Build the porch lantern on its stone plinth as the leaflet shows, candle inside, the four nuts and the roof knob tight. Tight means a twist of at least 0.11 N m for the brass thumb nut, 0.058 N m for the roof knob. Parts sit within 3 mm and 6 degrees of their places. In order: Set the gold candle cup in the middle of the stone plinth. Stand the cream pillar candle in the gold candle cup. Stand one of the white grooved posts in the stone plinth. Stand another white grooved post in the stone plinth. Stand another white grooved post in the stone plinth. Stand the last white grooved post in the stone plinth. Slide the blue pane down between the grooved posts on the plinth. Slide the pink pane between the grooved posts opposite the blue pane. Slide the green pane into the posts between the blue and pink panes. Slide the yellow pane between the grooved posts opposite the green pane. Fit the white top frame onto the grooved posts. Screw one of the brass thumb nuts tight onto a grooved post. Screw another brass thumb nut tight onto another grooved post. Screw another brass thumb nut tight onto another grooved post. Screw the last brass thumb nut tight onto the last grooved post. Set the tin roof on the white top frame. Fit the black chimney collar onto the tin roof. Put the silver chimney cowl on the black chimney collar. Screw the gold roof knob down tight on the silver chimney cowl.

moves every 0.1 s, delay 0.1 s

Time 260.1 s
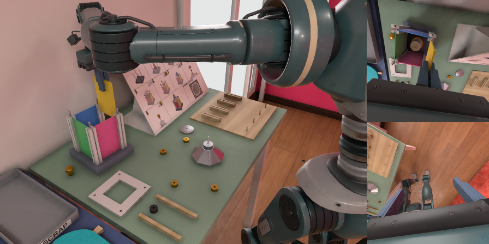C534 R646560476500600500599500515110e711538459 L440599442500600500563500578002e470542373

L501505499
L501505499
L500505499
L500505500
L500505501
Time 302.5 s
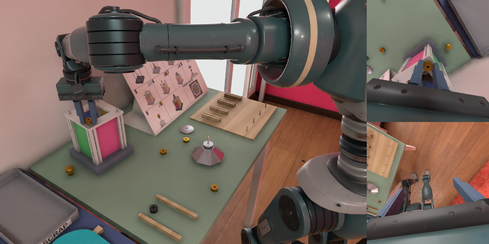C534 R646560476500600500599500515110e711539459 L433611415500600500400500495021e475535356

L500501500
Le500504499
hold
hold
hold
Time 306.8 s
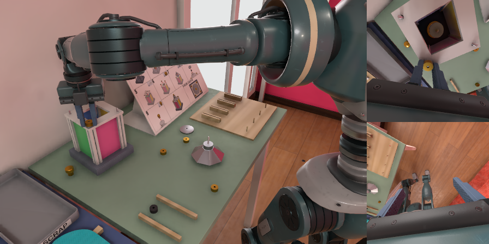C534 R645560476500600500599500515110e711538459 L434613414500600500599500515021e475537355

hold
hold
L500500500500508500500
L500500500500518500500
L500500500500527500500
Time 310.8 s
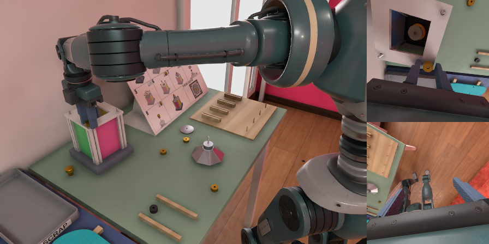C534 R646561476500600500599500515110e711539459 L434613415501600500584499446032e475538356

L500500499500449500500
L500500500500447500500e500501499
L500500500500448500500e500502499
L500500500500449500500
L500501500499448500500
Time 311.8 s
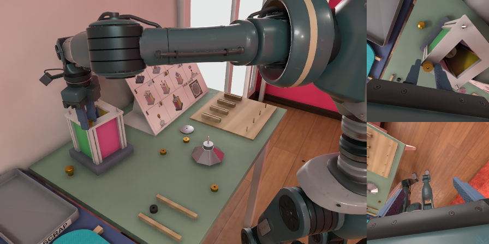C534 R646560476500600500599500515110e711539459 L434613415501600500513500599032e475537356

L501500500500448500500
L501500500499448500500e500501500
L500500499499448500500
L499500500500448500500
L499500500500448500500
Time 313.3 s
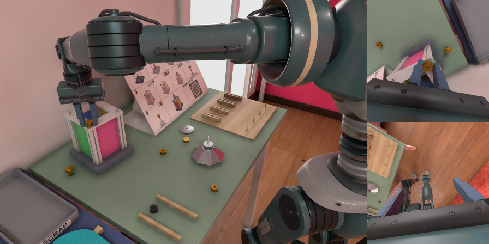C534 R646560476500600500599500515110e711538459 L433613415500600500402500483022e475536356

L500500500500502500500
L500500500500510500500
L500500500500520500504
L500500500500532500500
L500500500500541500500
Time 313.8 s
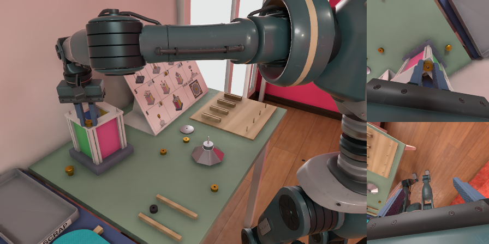C534 R646560476500600500599500515110e711538459 L433613415500600500400500499021e475536356

L500500500500545500500
L500500500500545500500e500503499
L500501500500545500500e500504499
L500501500500546500500e500502500
L500500500500546500500e500501500
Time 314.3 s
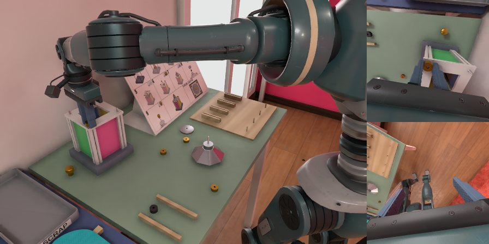C534 R646560476500600500599500515110e711538459 L434613415500600500432500573021e475536356

L500500500500545500500e500501500
L500500499500545500500e500501499
L500500499500546500500e500502499
L500500500500545500500
L500500500500545500500
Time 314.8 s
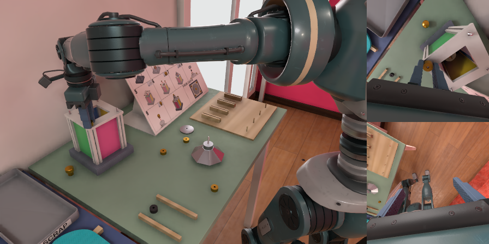C534 R645560476500600500599500515110e711538459 L434613415500600500513500599021e475537355

L500500500500546500500
L500501500500546500500
L500501500500546499500
L500501500500546499500e500503500
L500501500501546500500e500504499
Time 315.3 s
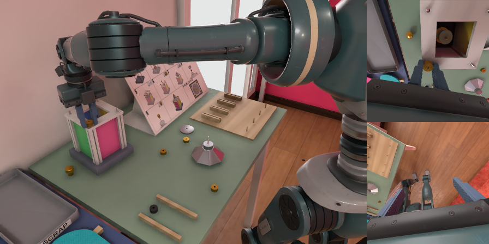C534 R646560476500600500599500515110e711538459 L434613415500600500585500553021e475537356

L500501500501545500500e500502499
L500501500500546500500e500501500
L500501500500546500500e500501500
L500501500500545500500e500501500
L500501501500546500500e500501500
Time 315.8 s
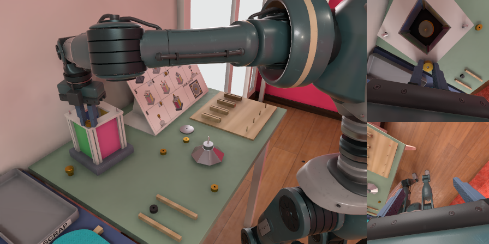C534 R646561476500600500599500515110e711539459 L434613414500600500595500469021e475538355

L500501501500546500500
L500501501500546500500
L500501501500545500500
L500501501500545500500
L500501500500545499500e500503499
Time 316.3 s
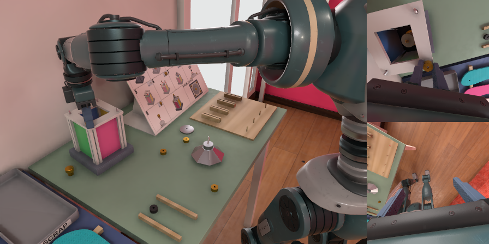C534 R646560476500600500599500515110e711539459 L434613414500600500537500407021e475538355

L501501500500546499500e500504499
L501501500500547500500
L501501500500545500500
L500501500500536500500
L500501500500525500500
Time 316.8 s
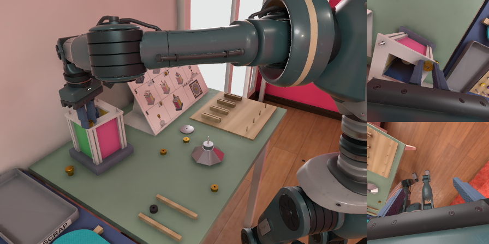C534 R645560476500600500599500515110e711538459 L433613414500600500452500412021e475538355

L500501499500514500500
hold
hold
L500501499500499499514
L500501499500499499511
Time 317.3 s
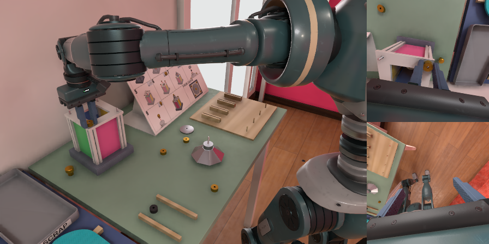C534 R646560476500600500599500515110e711538459 L433613415500600500432500426021e475538355

L500501500500500500500
hold
L500500500500498500500
L500499500500489500500
L500499500500477500500
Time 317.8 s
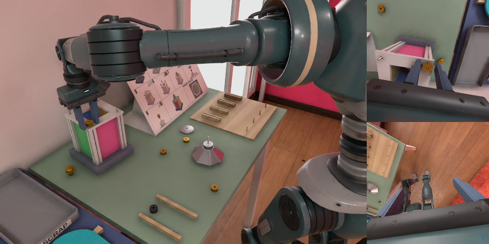C534 R646560476500600500599500515110e711538459 L433613414500600500434500425032e475538355

L500500500500463500500e500502499
L500500500500453500500e500503499
L500500500500449500500
L500501500500448500500
L500500500499447500500
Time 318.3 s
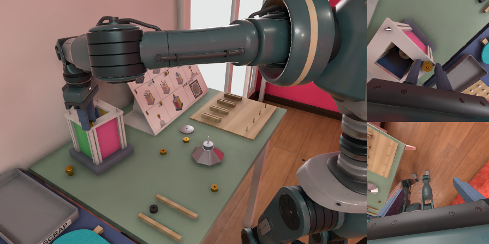C534 R645560476500600500599500515110e711538459 L434613414500600500499500400032e475538355

L500500500499448500500e500501500
L500500500500448500500e500502500
L500500500500449500500
L500500500500448500500
L500499501500447501500
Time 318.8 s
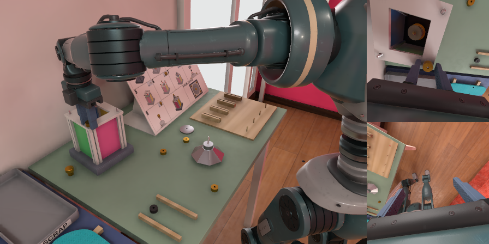C534 R646560476500600500599500515110e711539459 L434613414501600500584499446032e475538356

L500500500500448500500e500501499
L499500500500448500500e500502500
L499500500500448500500e500500500
L500500499499448500500
L500500500500448500500
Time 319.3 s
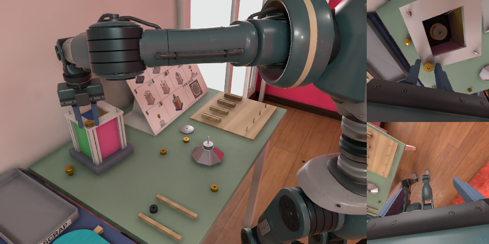C534 R646560476500600500599500515110e711539459 L434613415501600500591499542032e475538356

L501501500500448500500
L500500500500448500500e500501500
L500500500500448500500e500502499
L500499500500447500500
L500499501499447500500
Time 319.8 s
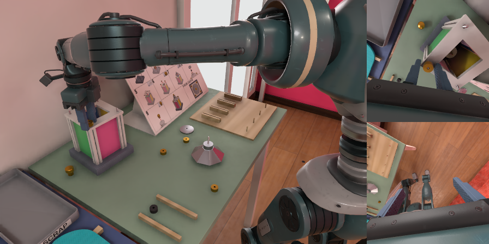C534 R646560476500600500599500515110e711539459 L433613415501600500513500599032e475537356

L500501500499448500500
L500501500500448500500e500501500
L500500500500448500500e500502499
L500499500500448500500
L500499500500447500500
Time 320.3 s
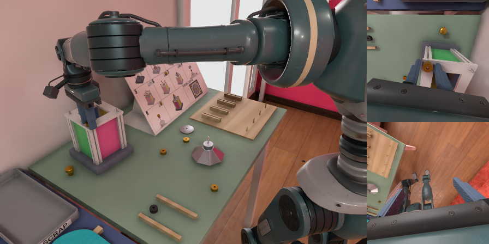C534 R646560476500600500599500515110e711538459 L433613415500600500424500565032e475537356

L501500500499450500500
L501500501500460500500
L500501500500471500500
L500500500500484500500e500503499
L500500500500495500500
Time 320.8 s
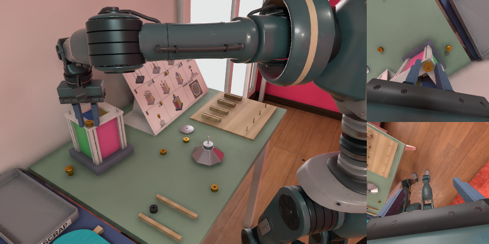C534 R646560476500600500599500515110e711538459 L433613415500600500401500487032e475535356

hold
L500500500500500500482
hold
hold
hold
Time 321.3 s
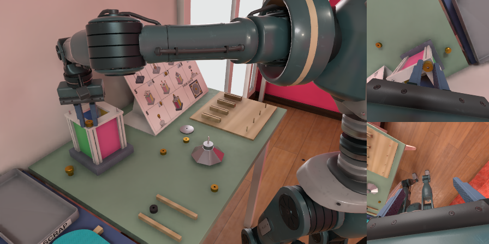C534 R646560476500600500599500515110e711538459 L433613415500600500402500482022e475536356

L500500500500502500500
L500500500500510500500
L500500500500520500500
L500500500500532500500
L500500500500541500500
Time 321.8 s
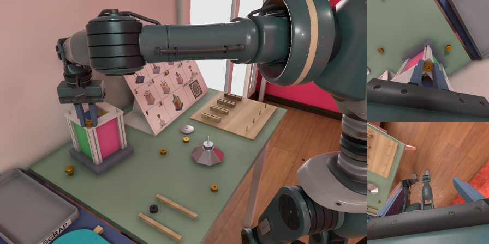C534 R646560476500600500599500515110e711538459 L433613415500600500400500499021e475536356

L500500500500545500500
L500500500500546500500e500503499
L500500500500546500500e500504499
L500500500500546500500e500502500
L500500500500546500500e500501500
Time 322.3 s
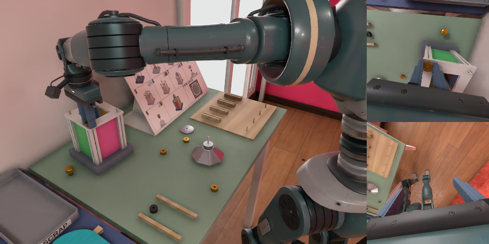C534 R645560476500600500599500515110e711538459 L433613415500600500432500573021e475536356

L500500500500545500500e500501500
L500501500500545500500e500501500
L500501500500546499500e500501500
L500500500500545499500e500501500
L500500500500546500500e500501500
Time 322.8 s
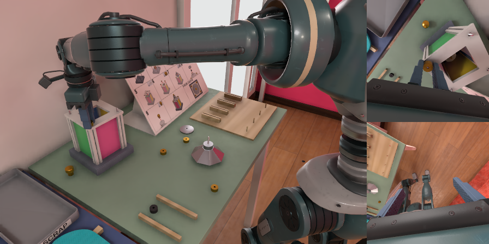C534 R646560476500600500599500515110e711538459 L434613415500600500513500599021e475537356

L500500500501546500500
L500500500501546500500
L500501500500545500500
L500501500500545500500
L500501500500546500500e500503499
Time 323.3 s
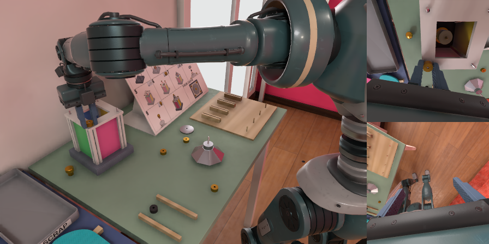C534 R646560476500600500599500515110e711539459 L434613415501600500584500554021e475537356

L500501500500546500500e500504499
L500501500500545500500
L500501500500546500500
L500501500500546500500
L500501500500545500500
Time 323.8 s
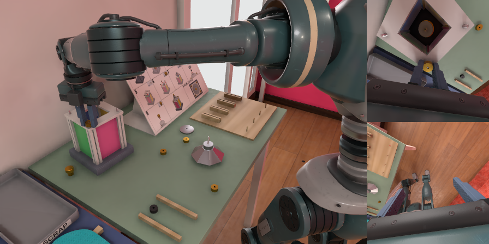C534 R646560476500600500599500515110e711539459 L434613414500600500595500469021e475538356

L500501500500545500500e500503499
L500501500500546499500e500504499
L500501500500546499500
L500501500500546500500
L500501500500545500500
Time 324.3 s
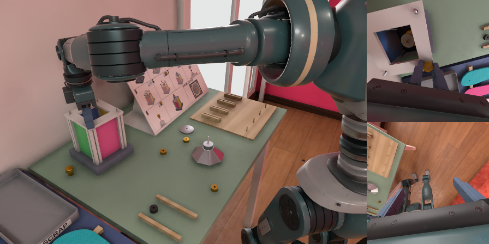C534 R646560476500600500599500515110e711538459 L434613414500600500537499407021e475538356

L500501500500545500500
L500501500500546500500e500503499
L500501500500544500500
L500501500500536499500
L500501500500525499500
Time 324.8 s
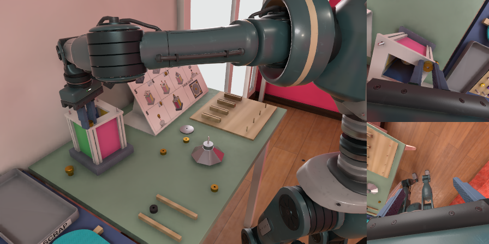C534 R646560476500600500599500515110e711538459 L433613414500600500453500412021e475538355

L500501500500514500500
hold
hold
L500501500500499500514
L500501500500499500511
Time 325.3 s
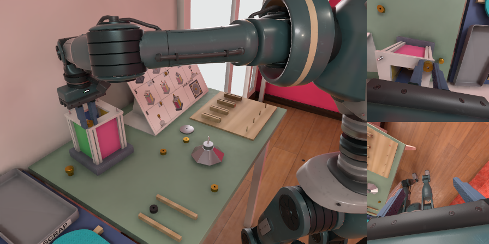C534 R646560476500600500599500515110e711538459 L433613414500600500432500426021e475538355

hold
hold
L500501500500498500500
L500501500500489500500
L500501500500477500500
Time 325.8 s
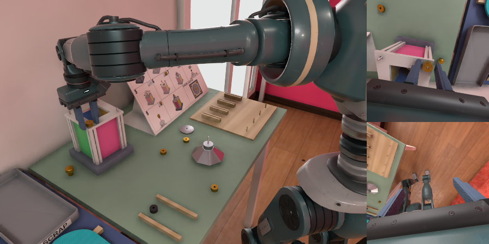C534 R646560476500600500599500515110e711538459 L433613414500600500434500425032e475538355

L500501500500463500500
L499501500500452500500e500502499
L499501500500448500500e500503500
L499501500500448500500
L500501499499448500500
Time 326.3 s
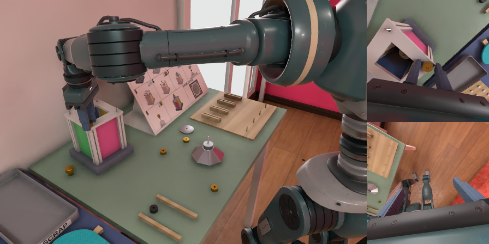C534 R646561476500600500599500515110e711538459 L433613414500600500500500400032e475538355

L500501500499447500500
L500501500500448500500e500501499
L500501500500447500500e500502499
L499501500500448500500
L499501500500448500500
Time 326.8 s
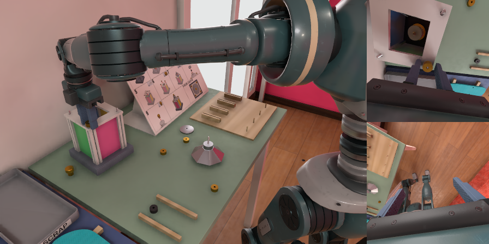C534 R646560476500600500599500515110e711538459 L434613415500600500584500447032e475538355

L500501499500448500500
L500500499499447500500e500501500
L500500500499448500500
L500500501500448500500
L501500500500448500500
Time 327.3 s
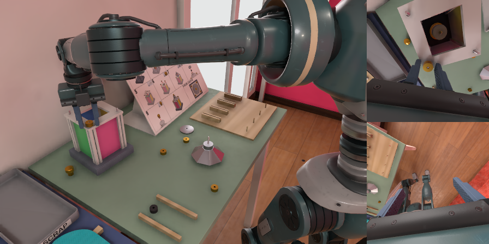C534 R646560476500600500599500515110e711538459 L434613415500600499591500542032e475537356

L500500500500448500500
L500500500500447500500e500501500
L500500500500448500500e500502499
L500500500500448500500e500501500
L500500500500448500500e500499500
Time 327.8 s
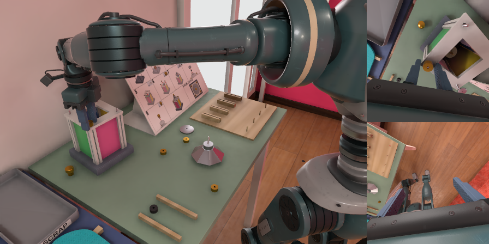C534 R646560476500600500599500515110e711538459 L434613415501600500513500599032e475537356

L500500500500447500500
L499500501500448500500
L499500500499448500500
L500499500499448500500e500501500
L500500500500448500500e500502499
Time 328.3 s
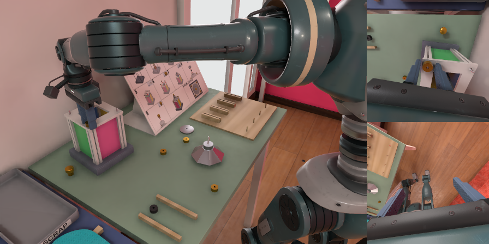C534 R645560476500600500599500515110e711538459 L433613415500600500423500564032e475536356

L500500500500450500500
L500500500500460500500
L500500500500471500500
L500500499500484500500
hold
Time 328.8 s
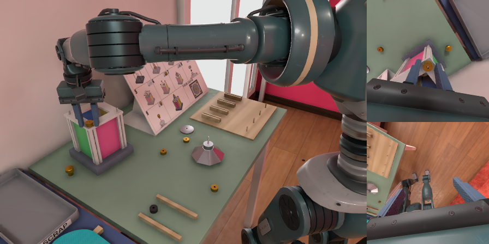C534 R646560476500600500599500515110e711538459 L433613415500600500401500487032e475536356

L500500500
L500500500500500500482
hold
hold
hold
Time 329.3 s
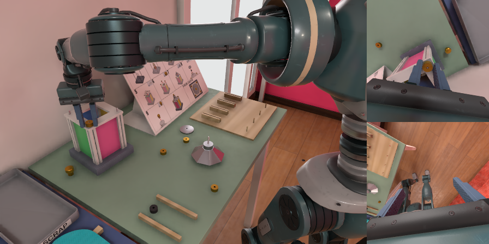C534 R646560476500600500599500515110e711538459 L433613414500600500402500482021e475535356

L499500500500502500500
L499500500500510500500
L499500501500520500500
L499500501500532500500
L500500500500542500500e500503499
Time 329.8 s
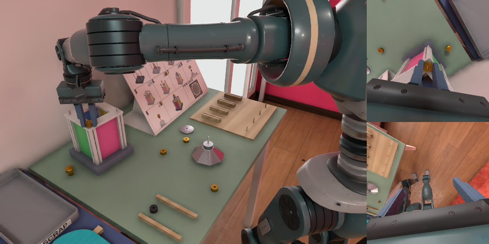C534 R646560476500600500599500515110e711538459 L433613414500600500400500498020e475535356

L500500500500545500500e500504499
L500500500500545500500e500502500
L500500500501546500500e500501499
L500500500501546500500e500501499
L500500500500545500500
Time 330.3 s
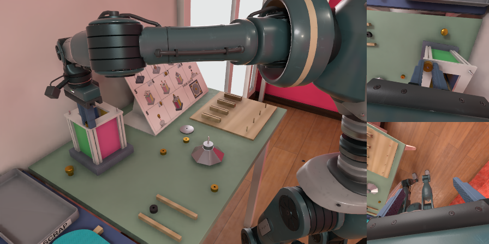C534 R645560476500600500599500515110e711538459 L433613415501600500432500574020e475537356

L500500500500546500500
L500500500500545500500
L500500500500546500500
L500500500500546500500e500503499
L500500500501546500500e501504497
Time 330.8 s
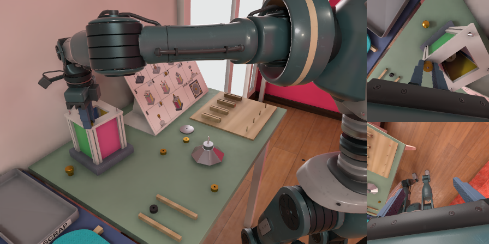C534 R646560476500600500599500515110e711538459 L434613415500600500513500599020e475536356

L500500500501545500500e501502498
L500500499500545500500
L500500500500546500500
L500499500500545500500
L500499500500545500500
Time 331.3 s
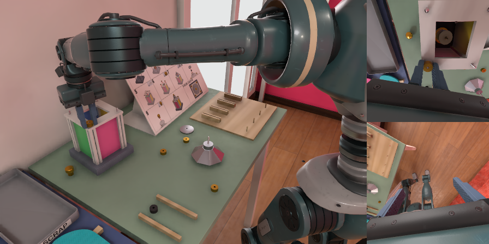C534 R646560476500600500599500515110e711539459 L434613415500600500585500553020e475537356

L500499500500546500500e500503499
L500500499500545500500
L500500499500546500500
L500500499500546500500
L500499499500545500500
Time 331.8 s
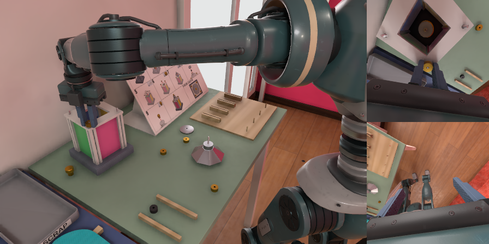C534 R645560476500600500599500515110e711539459 L434613415500600500595500469020e475538356

L499499499500546500500e500503499
L499499499500546500500
L499499499500545500500
L499499499500546500500
L499499499500546500500
